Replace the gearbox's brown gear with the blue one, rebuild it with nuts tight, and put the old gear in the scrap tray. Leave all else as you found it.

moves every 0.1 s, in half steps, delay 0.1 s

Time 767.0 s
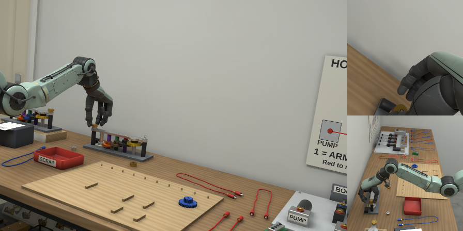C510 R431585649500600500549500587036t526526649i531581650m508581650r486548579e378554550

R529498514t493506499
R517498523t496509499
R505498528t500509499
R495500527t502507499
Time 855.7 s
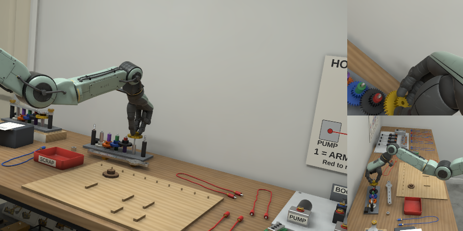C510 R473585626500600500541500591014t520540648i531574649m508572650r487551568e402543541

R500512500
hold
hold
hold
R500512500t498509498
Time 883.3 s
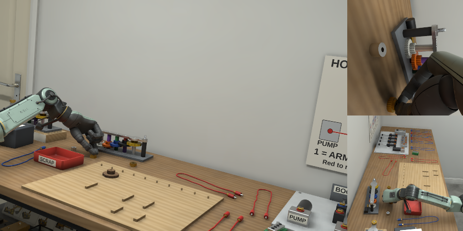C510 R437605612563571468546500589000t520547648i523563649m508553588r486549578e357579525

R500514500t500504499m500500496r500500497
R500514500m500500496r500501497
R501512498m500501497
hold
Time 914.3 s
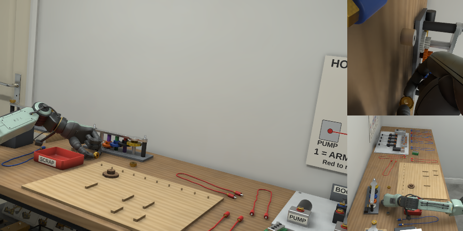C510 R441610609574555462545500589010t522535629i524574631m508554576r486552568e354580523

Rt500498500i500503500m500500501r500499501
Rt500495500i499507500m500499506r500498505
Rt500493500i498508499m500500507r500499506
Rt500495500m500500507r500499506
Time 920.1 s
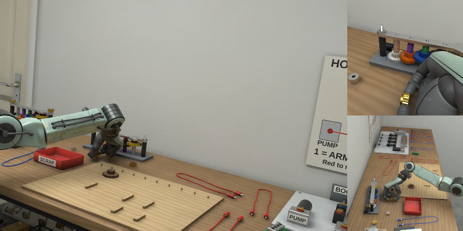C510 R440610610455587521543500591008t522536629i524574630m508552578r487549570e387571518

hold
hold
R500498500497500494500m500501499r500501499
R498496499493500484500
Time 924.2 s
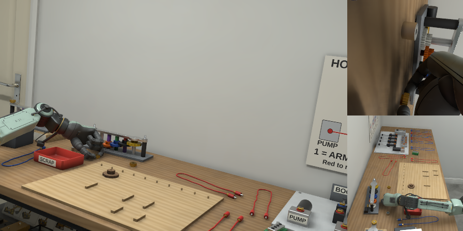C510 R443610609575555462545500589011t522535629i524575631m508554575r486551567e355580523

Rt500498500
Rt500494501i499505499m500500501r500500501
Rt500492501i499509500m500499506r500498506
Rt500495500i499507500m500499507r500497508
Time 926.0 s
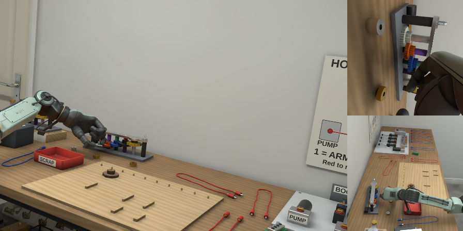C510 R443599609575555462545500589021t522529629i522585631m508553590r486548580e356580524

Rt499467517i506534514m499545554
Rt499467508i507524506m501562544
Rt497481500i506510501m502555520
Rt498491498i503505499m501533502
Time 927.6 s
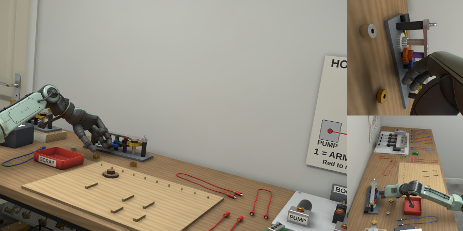C510 R442599609567570473536500593075t520512648i530606650m508605650r486548580e358580522

R501498498506490517500t500510500i500490500m500490500
R501498498506490517500t500509500i500489500m500489500
R500498500506492517500t500508500i500489500m500489500
R501500498505492516500t500506500i500489500m500494500
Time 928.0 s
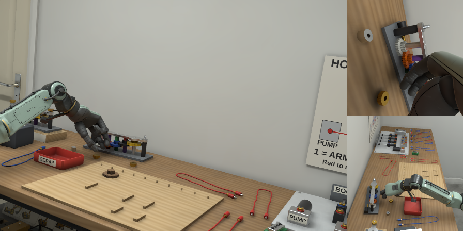C510 R442599609559579482530500596049t520524649i530592650m508591650r486548580e360580521

R501500498505492516500t500501500i500495500m500495500
R501498498506492519500t500502500i500496500m500496500
R501498498506492519500t500501500i500499500m500498500
R500498500504490518500t500499500
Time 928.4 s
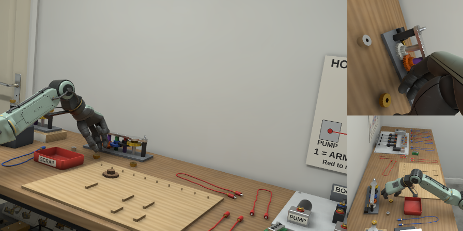C510 R441599609549587488523500597037t520528649i530584650m508584650r486548580e364580520

R500500500504490518500t500499500m501500500
R501500498504492518500t500504499i500498499m500497499r500500499
R503500499502492517500t499500500i500499500m500499500r501500500
R502500501502492517500t500501500
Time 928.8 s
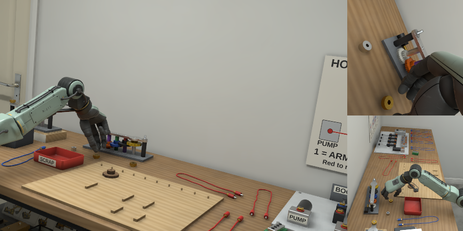C510 R441599609537593494516500599034t520529648i530583649m508583649r486548579e368578521

R503500499504492518500t500505500i500498500m500498500r500500499
R501500498503490520500t500499500i500501500m501500500r499500500
R503498499501490519500t500499500i500501500m500501500
R502500501502492517500r500500501
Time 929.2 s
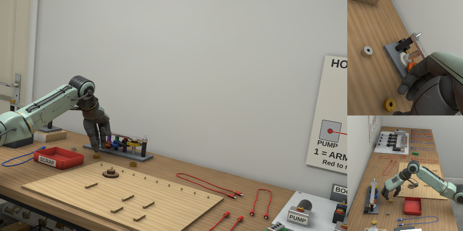C510 R441600609524597498509500600033t520530648i530583650m508582650r486548579e374576522

R500500500502492517500
R500500500501492519500
R503500499501492519500
R502500501499492518500
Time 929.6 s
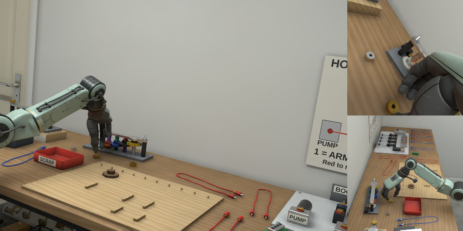C510 R440600609511599500502500600035t520529648i530583650m508583650r486548580e379573523

R502502501499492515500
R502500501500494512500
hold
hold
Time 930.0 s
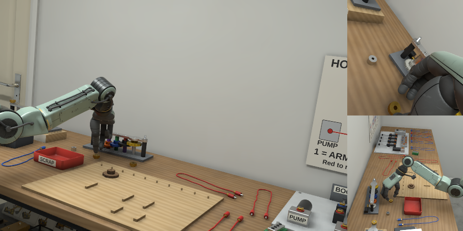C510 R440600610501600500497500600035t520529648i530583650m508583650r486548580e384569525

hold
R500518500
R500534500
R500534500
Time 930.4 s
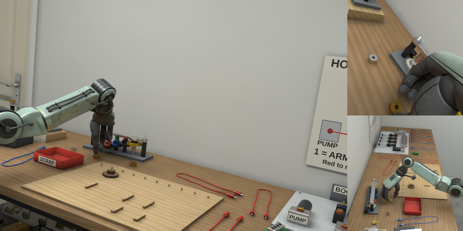C510 R440603609500600500497500600035t520529648i530583650m508583650r486548580e384569525

R500522500
R498512499
hold
hold
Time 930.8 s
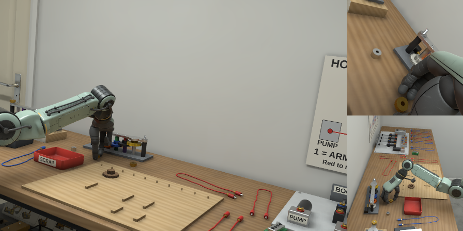C510 R440607609500600500497500600035t520529648i530583650m508583650r486548580e383570524

Rt500501500i500499500m500498500
Rt500504500i500496500m500495500
hold
R500500500t500504500i500496500m500495500
Rt500503500i500496500m500495500
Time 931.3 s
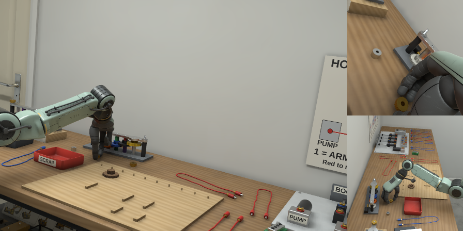C510 R440607609501600500497500600027t520533648i530580650m508579650r486548580e383570524

Rt500503500i500496500m500495500
Rt500503500i500496500m500495500
Rt500503500i500496500m500495500
Rt500499500i500495500m501500500
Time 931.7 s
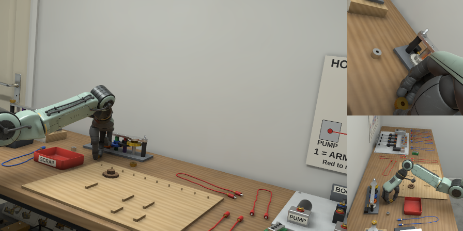C510 R440607610501600500497500600020t520535649i530575650m508573650r486548580e383570524

Rt500502500i500499500m500499499
Rt500508498i500498499m500497498r500501498
Rt501512497i499498499m499495498r500500496
Rt501509498
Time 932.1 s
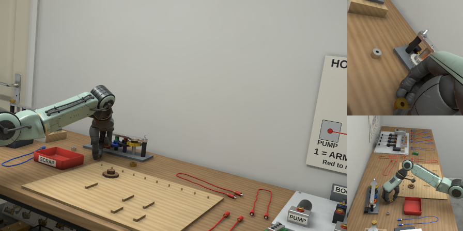C510 R440607609501600500497500600018t520536649i531574650m508573650r486549578e383570524

Rt501508498i499496498r500500496
Ri500495498r500500497
Rt500509498r500500497
Rr500501497
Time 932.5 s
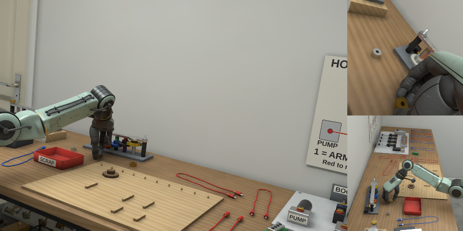C510 R440607609501600500497500600017t520537648i531574649m508572650r486548574e383570524

R500496500499498502500
R499476502499494502500r500501497
R499452506500490500500
R495430522500484500500r500501497
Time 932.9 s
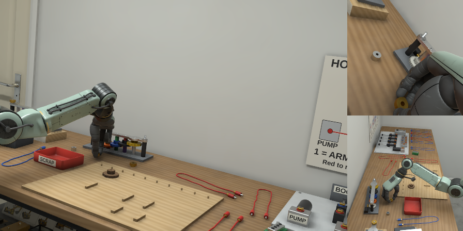C510 R440603610500600500494500600017t520537648i531574649m508572650r486550570e384569524

R489416542500478500500
R483418564500476500500t500510497i499495499m500495498r500502498
R477430579500474500500
R475446587499474502500t500511497i499494499m500494498
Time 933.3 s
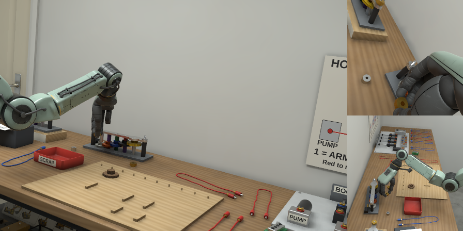C510 R437586621500600500478500597017t520537648i531574650m508572650r486551567e390560534

R473458590501474503500t500512497i499493498
R476476585502478501500
R479490575503482499500
R484504555503486499500
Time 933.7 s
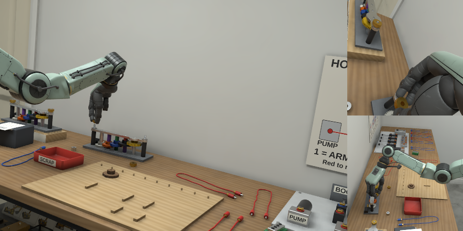C510 R431579640499600499460500592016t520537648i531574650m508572650r486552567e395543549

R491516534501490498500
R497516514501494498500
hold
Rt500509498i499495499m500496499
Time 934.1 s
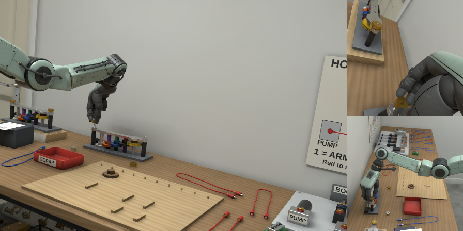C510 R430581646500600499453501588016t520537648i531573650m508572650r486552567e395533555

Rt500508498i499496499
R500502500
hold
R502502501
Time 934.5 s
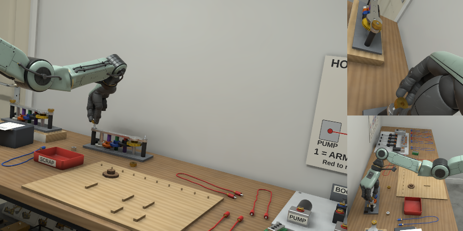C510 R430581646500600500453500589017t520537648i531574650m508572650r486552567e395534555

R502504501
R500506500
R500510500
R500510500
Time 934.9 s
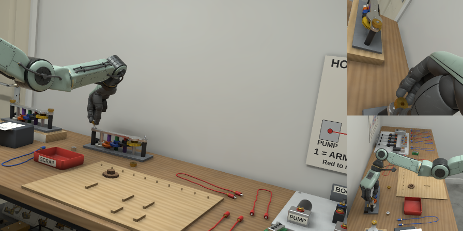C510 R430583647500600500454500589017t520537648i531574650m508572650r486552567e395533555

R500510500
R498510499
R498506499
R500502500
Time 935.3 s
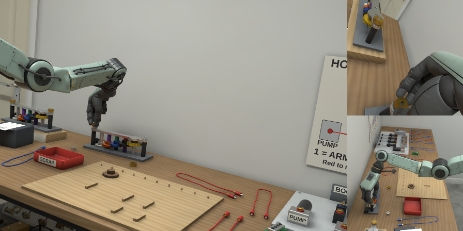C510 R430585647500600500454500589017t520537648i531574650m508572650r486552567e395534555

hold
hold
R500502500500506500500
R500502500500514500500
R500500500500524500500
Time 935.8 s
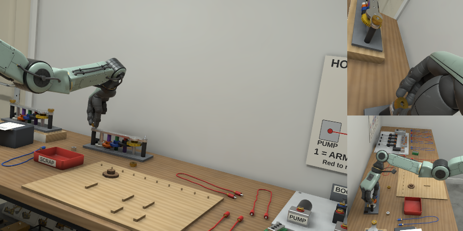C510 R430585647500600500457500590017t520537648i531574650m508572650r486552567e395535555

R500502500500534500500t501510497i499494498m500495498
R500502500500548500500t501512497
R500502500500560500500m500494498
R500502500500566500500
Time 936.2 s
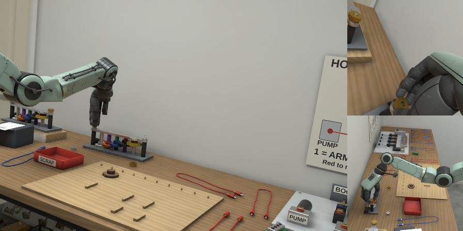C510 R430585647500600500486500599017t520537648i531573650m508572650r486552567e390545551

R498502499500566500500
R498502499500560500500
R499502502498550499500
R499500502498530499500
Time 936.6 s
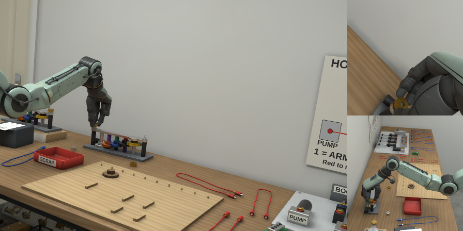C510 R430585646499600501532500595017t520537648i531573650m508572650r486552567e381555548

hold
hold
R500502500500500500500t501509498i499496499m500496498
Rt500503499i500498499m500499499
Rt500499500i500501500m500501500
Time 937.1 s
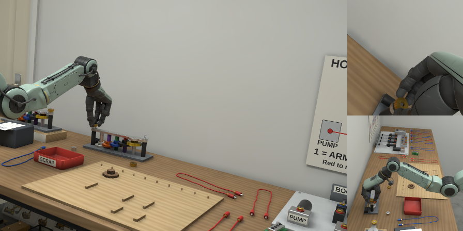C510 R430585647500600500540500591017t519537649i531573650m508572650r486552567e379556548

hold
Rt500499500i500501500m500501500
Ri500501500m500501500
Rt500497500i500503500m500503500
Rt500494500i500505500m500508500r500498504
Rt500496500r500497507
